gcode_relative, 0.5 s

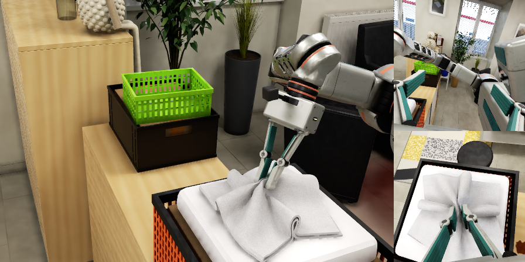R 683 -12 1132, 42 18 -89, 39 -92 0, 14. L 348 73 1330, -8 -99 -7, -100 8 -1, 144. Camera 1159 653 1662, -38 -80 -47, -91 41 4

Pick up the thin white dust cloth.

T1 G91 G1 X-23.1 Y-75.5 Z60.9 A-0.2 B1.0 C-4.8 S7.7
